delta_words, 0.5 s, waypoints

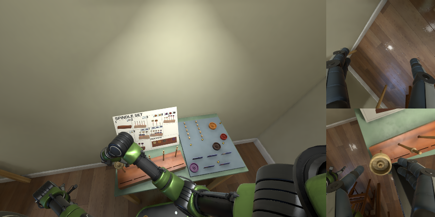R -234 700 230, 0 100 0, 100 0 2, 73, tips 0 -45 146, 12 44 146, -12 44 146. L -593 976 124, -33 91 25, 67 42 -61, 126, tips 0 75 145, 12 -74 147, -12 -74 147. Base. Head -9 49. Camera 1716, 0 75 66, 100 0 0

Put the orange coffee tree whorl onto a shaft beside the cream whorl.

R left 1 up 22 open 1t500500500i500500500m500500500 L tipaway 0 B500500500
